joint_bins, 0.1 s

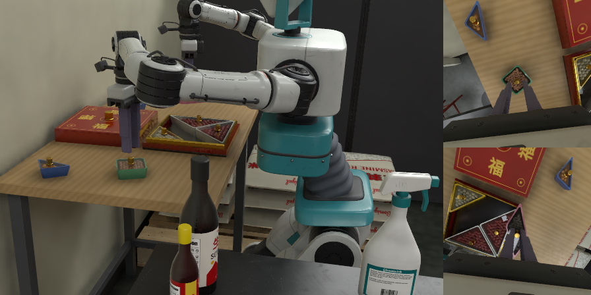R joints 101 57 -82 113 102 -104 44, 403 -256 121, 0 0 -100, 24 -97 0, 14. L joints 102 41 -92 103 -80 93 -128, 449 175 79, 0 0 -100, -17 -99 0, 31. Torso joints 263. Base. Camera 3 1379 562, 16 -92 -36, -98 -18 3

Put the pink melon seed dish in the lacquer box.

129 123 128 131 129 129 145 0 128 128 128 128 128 128 128 62 128 128 128 128
